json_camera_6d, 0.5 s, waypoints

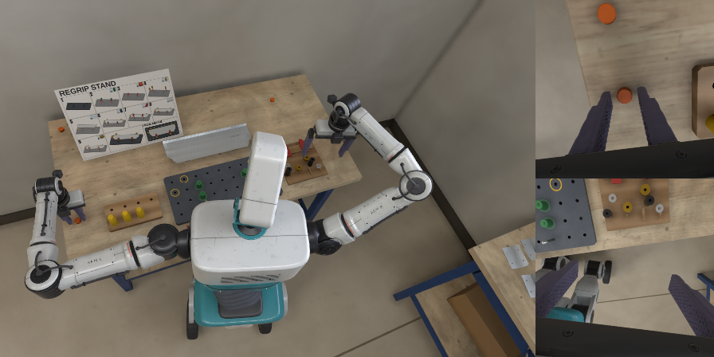R 199 -93 1280, -15 48 87, 99 0 17, 128. L -713 150 1320, -14 48 87, 92 -26 29, 36. Base. Camera 1328, 15 -48 -87
{"right": {"position": [0.199, -0.093, 1.280], "rotation": [-0.084, -0.880, 0.468, 0.985, -0.003, 0.171], "gripper": 0.128}, "left": {"position": [-0.713, 0.150, 1.320], "rotation": [-0.366, -0.839, 0.403, 0.920, -0.262, 0.292], "gripper": 0.036}, "base": [0.000, 0.000, 0.000]}

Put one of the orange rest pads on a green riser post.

{"right": {"position": [0.199, -0.093, 1.280], "rotation": [-0.084, -0.879, 0.469, 0.985, -0.003, 0.170], "gripper": 0.128}, "left": {"position": [-0.716, 0.157, 1.334], "rotation": [-0.366, -0.840, 0.401, 0.920, -0.261, 0.292], "gripper": 0.036}, "base": [0.000, 0.000, 0.000]}
